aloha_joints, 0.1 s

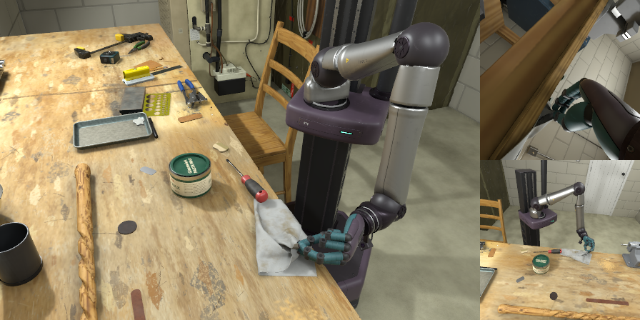R joints -43 63 -8 102 70 -78 -101, 574 95 842, 41 -91 0, 91 41 0, 0, tips 15 41 123, 23 53 125, 6 53 124, -10 43 56, -22 42 51. Torso joints 622. Camera 1119 196 1439, -74 -34 -57, -42 91 1
[-0.747, 1.107, -0.139, 1.783, 1.227, -1.365, -1.767, 0.00, 0.015, 0.041, 0.123, 0.023, 0.053, 0.125, 0.006, 0.053, 0.124, -0.010, 0.043, 0.056, -0.022, 0.042, 0.051, 0.622]

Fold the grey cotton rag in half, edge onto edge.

[-0.758, 1.132, -0.147, 1.770, 1.229, -1.392, -1.772, 0.00, 0.017, 0.054, 0.118, 0.022, 0.047, 0.122, 0.006, 0.047, 0.121, -0.010, 0.042, 0.056, -0.021, 0.041, 0.052, 0.622]
